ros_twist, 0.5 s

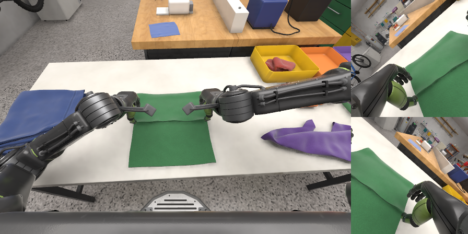R 426 -108 69, 11 1 -99, 99 10 11, 44, tips 15 17 124, 21 76 125, 4 77 125, -13 76 121, -28 79 109. L 416 147 68, 11 0 -99, -99 1 -11, 44, tips 15 -17 124, 21 -76 126, 4 -76 125, -13 -77 122, -27 -79 110. Base. Head 0 55. Camera 94 0 509, 57 0 -82, 0 -100 0

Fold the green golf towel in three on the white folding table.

right_twist: {linear: {x: -0.002, y: 0.001, z: 0.001}, angular: {x: 0.00, y: 0.00, z: 0.00}}
right_gripper: {position: 0.044}
right_thumb: {thumb_x: 0.000, thumb_y: 0.000, thumb_z: 0.000}
right_index: {index_x: 0.000, index_y: 0.000, index_z: 0.000}
right_middle: {middle_x: 0.000, middle_y: 0.000, middle_z: 0.000}
right_ring: {ring_x: 0.000, ring_y: 0.000, ring_z: 0.000}
right_little: {little_x: 0.000, little_y: 0.000, little_z: 0.000}
left_twist: {linear: {x: -0.002, y: 0.000, z: 0.001}, angular: {x: 0.00, y: 0.00, z: 0.00}}
left_gripper: {position: 0.044}
left_thumb: {thumb_x: 0.000, thumb_y: 0.000, thumb_z: 0.000}
left_index: {index_x: 0.000, index_y: 0.000, index_z: 0.000}
left_middle: {middle_x: 0.000, middle_y: 0.000, middle_z: 0.000}
left_ring: {ring_x: 0.000, ring_y: 0.000, ring_z: 0.000}
left_little: {little_x: 0.000, little_y: 0.000, little_z: 0.000}
cmd_vel: {linear: {x: -0.120, y: -0.005}, angular: {z: 0.000}}
head: {pan: 0.00, tilt: 0.00}
